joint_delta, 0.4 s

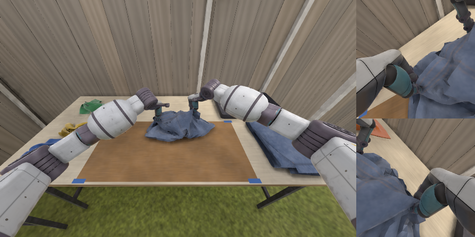R joints 92 36 -71 86 57 -58 24, 874 -105 892, 0 0 -100, 90 43 0, 1, tips 21 42 154, 27 64 155, 6 63 154. L joints 78 36 -56 100 33 -79 51, 815 130 884, 0 0 -100, -100 0 0, 0, tips 21 -44 154, 29 -63 155, 5 -62 154. Torso joints 453. Base. Head 0 42. Camera 214 0 1417, 74 0 -67, 0 -100 0

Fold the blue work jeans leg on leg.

R530511515531522455507499t504530489i502480491m501493496 L536500519519534449490501t504470489i500520492m501507496 B500500500
